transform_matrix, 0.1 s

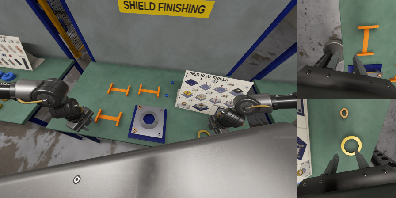R 236 -428 100, 0 0 -100, -100 0 0, 50. L 361 279 192, 0 0 -100, 82 -57 0, 42. Base. Head -10 58. Camera 118 -12 773, 52 -9 -85, -17 -98 0
right matrix: -0.002 -1.000 -0.001 0.236 -1.000 0.002 0.002 -0.428 -0.002 0.001 -1.000 0.100; gripper: 0.050
left matrix: 0.571 0.821 -0.002 0.361 0.821 -0.571 0.002 0.279 0.001 -0.003 -1.000 0.192; gripper: 0.042
base: 0.000 0.000 0.000
head: -0.174 1.012

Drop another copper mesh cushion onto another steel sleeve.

right matrix: 0.000 -1.000 0.002 0.226 -1.000 0.000 0.002 -0.485 -0.002 -0.002 -1.000 0.093
left matrix: 0.571 0.821 -0.002 0.362 0.821 -0.571 0.003 0.279 0.001 -0.003 -1.000 0.192
